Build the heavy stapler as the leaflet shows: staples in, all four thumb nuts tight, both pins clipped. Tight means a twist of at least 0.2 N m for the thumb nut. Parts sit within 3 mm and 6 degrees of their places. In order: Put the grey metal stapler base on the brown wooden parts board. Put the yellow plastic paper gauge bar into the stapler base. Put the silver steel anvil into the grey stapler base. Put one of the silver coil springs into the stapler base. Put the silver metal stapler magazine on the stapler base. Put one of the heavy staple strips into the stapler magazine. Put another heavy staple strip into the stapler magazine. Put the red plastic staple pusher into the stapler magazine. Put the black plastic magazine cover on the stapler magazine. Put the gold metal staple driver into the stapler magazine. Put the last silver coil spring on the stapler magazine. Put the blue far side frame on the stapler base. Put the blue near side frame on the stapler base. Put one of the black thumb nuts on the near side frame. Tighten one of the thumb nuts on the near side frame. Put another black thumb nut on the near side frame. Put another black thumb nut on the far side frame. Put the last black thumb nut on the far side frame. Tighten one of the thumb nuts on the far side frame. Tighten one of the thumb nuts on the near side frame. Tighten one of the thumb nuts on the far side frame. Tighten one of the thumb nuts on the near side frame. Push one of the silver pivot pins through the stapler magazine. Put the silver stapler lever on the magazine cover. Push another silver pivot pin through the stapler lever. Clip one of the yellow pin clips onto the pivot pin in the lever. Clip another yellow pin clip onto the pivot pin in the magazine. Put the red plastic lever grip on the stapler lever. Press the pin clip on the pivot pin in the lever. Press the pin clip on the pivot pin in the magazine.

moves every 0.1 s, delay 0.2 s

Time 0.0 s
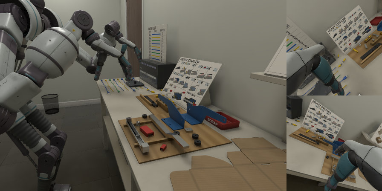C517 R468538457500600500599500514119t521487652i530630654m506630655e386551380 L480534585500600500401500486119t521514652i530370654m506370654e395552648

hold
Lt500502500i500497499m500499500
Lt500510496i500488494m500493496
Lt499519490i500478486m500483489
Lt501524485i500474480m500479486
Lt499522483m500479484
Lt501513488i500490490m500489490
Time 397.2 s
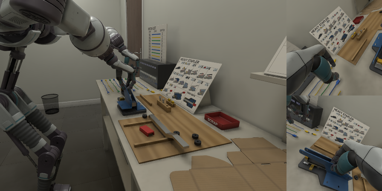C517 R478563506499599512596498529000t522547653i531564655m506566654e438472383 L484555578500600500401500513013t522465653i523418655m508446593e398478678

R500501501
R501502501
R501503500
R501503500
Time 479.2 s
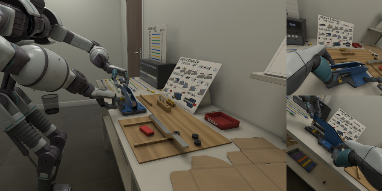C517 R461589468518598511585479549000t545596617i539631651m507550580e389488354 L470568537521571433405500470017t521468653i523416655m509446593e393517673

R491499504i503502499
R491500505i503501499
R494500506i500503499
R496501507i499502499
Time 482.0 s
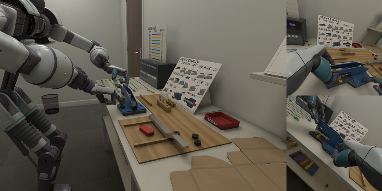C517 R459585477518598511584479550000t545596617i538636650m507550580e397490357 L470568537521571433405500470017t521468653i523416655m509446593e393516673

R512477487498495502500i502501500
R521481476497491503500i502501500
R527484471496488504500
R529484471497487504500
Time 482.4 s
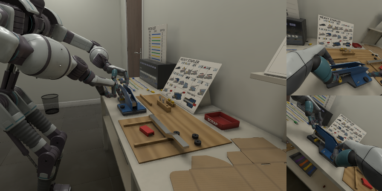C517 R461575474516598509582482554000t545596617i540636650m507550580e392486355 L470568537521571433405500470017t521468653i523416655m509446593e393516673

R529484472497488504500
R528485473497488504500
R527485472496488504500
R529484470496488504500
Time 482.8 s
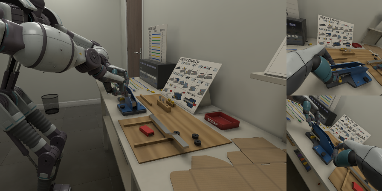C517 R472569462509599507573488568000t545596617i540636650m507550580e385481353 L470568537521571433405500470017t521468653i523416655m509446593e393516673

R528485471496488505500
R527486473496488505500
R521489480497490504500
R514492487498493502500
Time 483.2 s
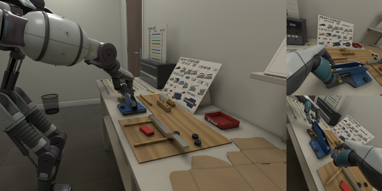C517 R483563450503600503560496580000t545596617i540636650m507550580e386480353 L470568537521571433405500470017t521468653i523416655m509446593e393516673

R506496493
R502498497
hold
hold
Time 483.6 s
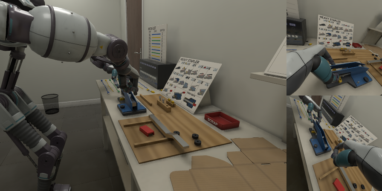C517 R488560445500600501553499585000t545596617i540636650m507550580e389479354 L470568537521571433405500470017t521468653i523416655m509446593e393516673

hold
Rt500496505i498500500
Rt497475524i493499501m501501503
Rt490441538i487496503m501501506
Rt484410532i488494503m501502509
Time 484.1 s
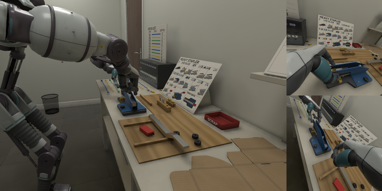C517 R488560445500600501554499584000t545594619i539636650m507550580e389479354 L470568537521571433405500470017t521468653i523416655m509446593e393516673

Rt483419515i488494502m500504510
Rt485442499
Rt491472495
hold
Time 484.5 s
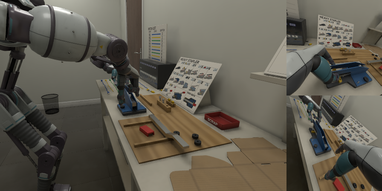C517 R488560445500600501554499584066t528505656i524630653m508553590e389479354 L470568537521571433405500470017t521468653i523416655m509446593e393516673

Rt498500500
R502501499500498500500t499506501i500496501
R506502497500496499500t500510501i500493502
R513503494500492498500t500511500i500491501e510497503
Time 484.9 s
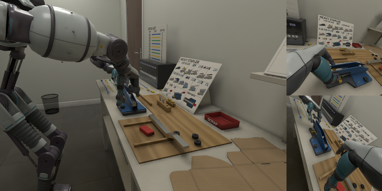C517 R488560445500600501553499585083t522488652i522629653m508554593e389479354 L470568537521571433405500470017t521468653i523416655m509446593e393516673

R519505491500489497500t500511500i500490501
R524505488500486496500t499510500i499490500
R525508486499484496500t500511500i500490500
R527506486499483496500t500511500i500489500
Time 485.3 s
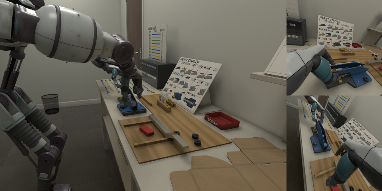C517 R494561442504600501542498591063t522502653i522617655m508554593e393478355 L470568537521571433405500470017t521468653i523416655m509446593e393516673

R528506486500483496500t500511500i500489500
R527506485500483496500t500510500i500489500
R527507485500483495500t500509500i500489500e524502512
R527507485499484495500t500508500i500489500
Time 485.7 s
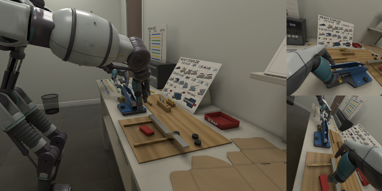C517 R505564436509600502519496598044t521515653i521604655m508554593e402480359 L470568537521571433405500470017t521468653i523416655m509446593e393516673

R527506485499484495500t500508500i501489500
R527507485499483496500t500509500i500495500
R528507485499483496500t500502500i500494500
R528507485499484496500t500503500i500496500e529505518
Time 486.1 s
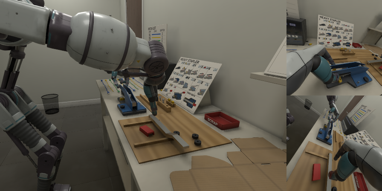C517 R516566430515599505496496600028t521525653i522591655m508554593e412481364 L470569537521571433405500470017t521468653i523416655m509446593e393516673

R528507485499484495500t500500499i500497500
R528507485499484495500t501506499i501494499m500500499
R528505486499483495500t500501500i500499500m500500501
R524510488499486496500t500502500i500496499m501500500
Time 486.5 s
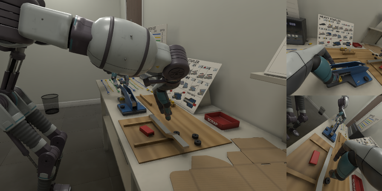C517 R527569424520598509472497596022t521528653i522587655m508554592e423485371 L470569537521571433405500470017t521468653i523416655m509446593e393517673

R519515490499489497500t500498500i500501500m500500501
R512517493498493498500t499500500i500501500e517506517
R505518497
R501516499499500500500t500501500
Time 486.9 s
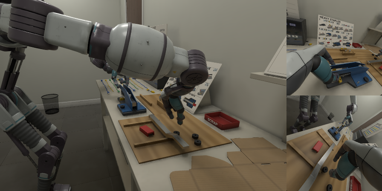C517 R536574419523596513454498589019t522530653i523585654m509554593e434489380 L470568537521571433405500470017t521468653i523416655m509446593e393517673

R498518499
R499513500
R500508501
R500504500
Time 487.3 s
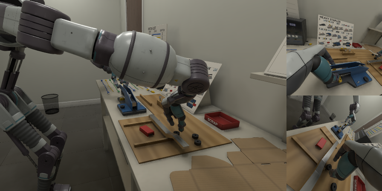C517 R537580419522597513453499588019t521530653i523586655m508554593e437492383 L470568537521571433405500470017t521468653i523416655m509446593e393516673

hold
hold
hold
hold
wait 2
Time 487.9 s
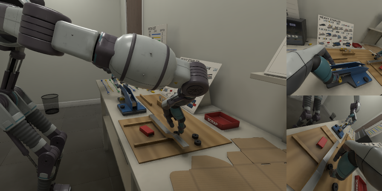C517 R537582419523597512453500588019t521530653i523586655m508554593e437493383 L470568537521571433405500470017t521468653i523416655m509446593e393516673

hold
R500501500
R500502500
R501503501
R501506501
R501509501
R501510500
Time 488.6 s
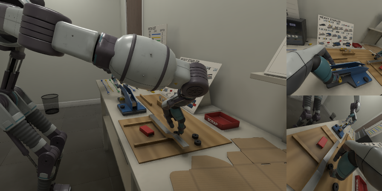C517 R537583419523597512453500589019t521530653i523586655m508554593e437493384 L470568537521571433405500470017t521468653i523416655m509446593e393516673

R501507500
R500506500
R500505500
R500504500
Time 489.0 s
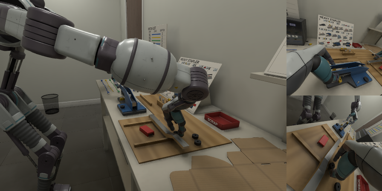C517 R537586419522597512453499588019t521530653i523586655m508554593e438495385 L470568537521571433405500470017t521468653i523416655m509446593e393516673

R501503500
hold
hold
hold
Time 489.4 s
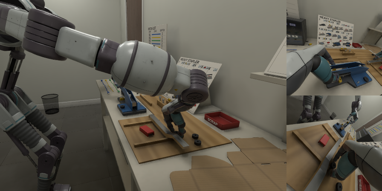C517 R537587419523597512453499588019t521530653i523586655m508554593e438496385 L470568537521571433405500470017t521468653i523416655m509446593e393516673

Rt500503500i500498500
Rt500504500i500496500
hold
Rt500504500i500495500
Ri501495500
Rt500503500i501495500
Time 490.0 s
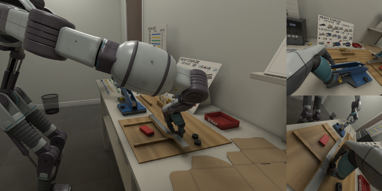C517 R537587419522597513453499588015t522534653i523584655m508554593e439496386 L470568537521571433405500470017t521468653i523416655m509446593e393516673

Rt500503500i501494500
Rt500503500i501494500
Rt499500500i501493499
Rt500501499i501495498m500500499
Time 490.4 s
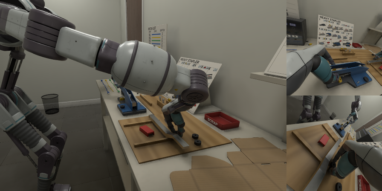C517 R537587419522597513453499588011t522537653i523582655m508554593e439496386 L470568537521571433405500470017t521468653i523416655m509446593e393516673

Rt500505499i501492498m500500496
Rt501508498
Rm500500496
Ri501493498m500500496
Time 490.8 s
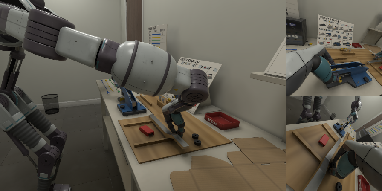C517 R537587419522597513453499589010t521536653i523579655m508554592e439496386 L470568537521571433405500470017t521468653i523416655m509446593e393516673

Rm500500496
Rm500500496
Rm500500496
hold
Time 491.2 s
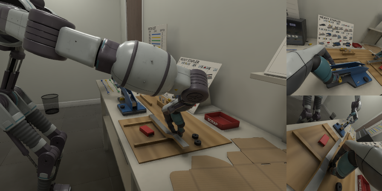C517 R537587419522597513453499589009t521537653i523579655m508555586e439496386 L470568537521571433405500470017t521468653i523416655m509446593e393516673

Rm500500496
hold
Rm500501497
R500500499
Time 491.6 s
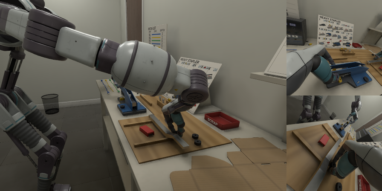C517 R537587419522597513453499588009t521537653i523579655m508555582e439496386 L470568537521571433405500470017t521468653i523416655m509446593e393516673

R500498499
R500495499e500494498
R500492500t501506499i501494499
R500490500t501503499i500496499m500500501
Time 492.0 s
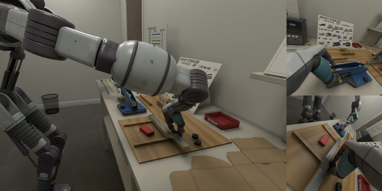C517 R537587419522597512453499588010t521537653i523579655m508556579e438496385 L470568537521571433405500470017t521468653i523416655m509446593e393516673

R500489500m500499503
R500489500m500499504
R500491499m500499504
R500493499
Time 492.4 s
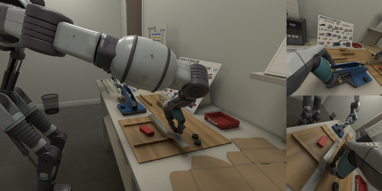C517 R537583419523597512454500589010t522537653i523579655m508555581e438493384 L470568537521571433405500470017t521468653i523416655m509446593e393517673

R500496500
R500498501
hold
hold
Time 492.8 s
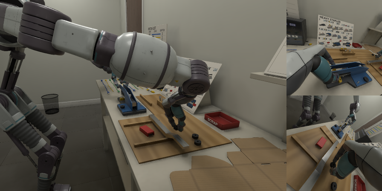C517 R537580419523597512453500589010t522537653i523579655m509554584e437492383 L470568537521571433405500470017t521468653i523416655m509446593e393517673

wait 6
R497496502
R492490505
R486481511
R480475515e482483481
R473476520t501505499
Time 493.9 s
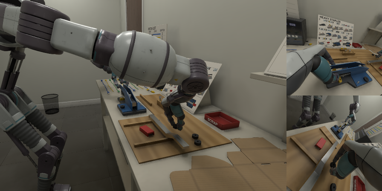C517 R536579420523597512453500589010t522537653i523579655m509554584e436491382 L470568537521571433405500470017t521468653i523416655m509446593e393517673

R467482523t501506499i501494499m500501499
R465489527t501507499m500501498
R464495528t501508499i501492499m500501497
R464499529t501506499i501493499m500500497e481494486
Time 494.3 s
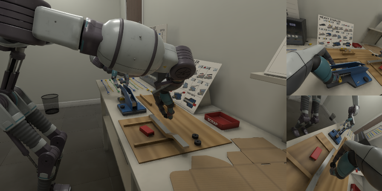C517 R526570427523597512454500589009t522537653i523579655m509554584e427485374 L470568537521571433405500470017t521468653i523416655m509446593e393517673

R463499529t501507498i501492498m500500497
R464498529t501508498i501491497
R464499529t501509498
R464500529t501510498m500501499
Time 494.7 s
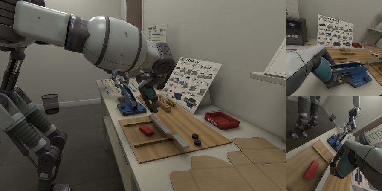C517 R512568439523597511454501589009t522537653i523579656m509555580e419483368 L470569537521571433405500470017t521468653i523416655m509446593e393517673

R463500529t501507499i501494499e487497493
R463500529t501508498i501493498
R464500528i501492498
R463503527t501509498i502490498
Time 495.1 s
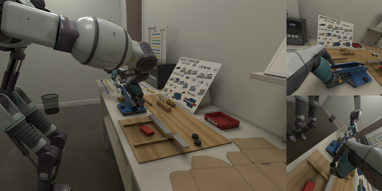C517 R497568451523597512454500589010t522537653i523579655m509556579e413483364 L470569537521571433405500470017t521468653i523416655m509446593e393517673

R464500527i501491498
R468500528501497500500t500508498i501492498
R473500529501494500500t501509498i501491498e507499503
R481501531500490500500t501506498i501494498
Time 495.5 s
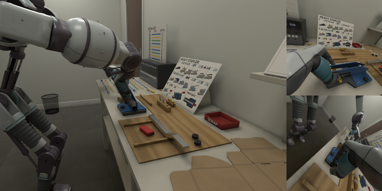C517 R482568463523597512454500589010t522538653i524579655m509556579e409482362 L470568537521571433405500470017t521468653i523416655m509446593e393516673

R488503532500487501500t501504499i501496499m500499502
R492503533501485501500m500499503 Li500500499
R491506532500485501500m500499503
R490506533500485500500m500500503e530503522
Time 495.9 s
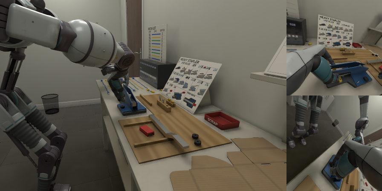C517 R474568476522597515443500582010t522537653i523579655m509556579e415483365 L470568537521571433405500470017t521468653i523416655m509446593e393517673

R490506533500485500500
R492506531501486500500
R494509527500488500500
R498508520500493500500
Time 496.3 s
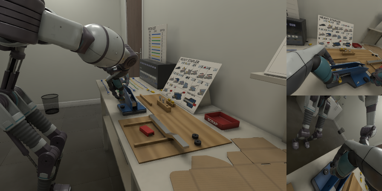C517 R470571489518597519427500568010t522537653i524579655m509555583e427484374 L470568537521571433405500470017t521468653i523416654m509445593e393516673

R500508512500497500500e512502511
R501509506
R502509505
R502509505
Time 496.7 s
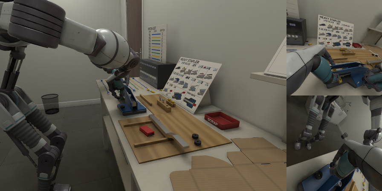C517 R469574498515597521420500559010t522537653i524579655m509555583e435487381 L470569537521571433405500470017t521468653i523416654m509445593e393516673

R502508504
R501506503
R501503502
R500501501
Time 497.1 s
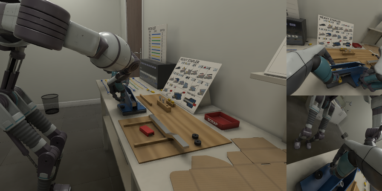C517 R469578500515597521420500559010t522537653i524579655m509555583e437489383 L470568537521571433405500470017t521468653i523416654m509445593e393516673

hold
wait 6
R500501500
R501501500
R501502499
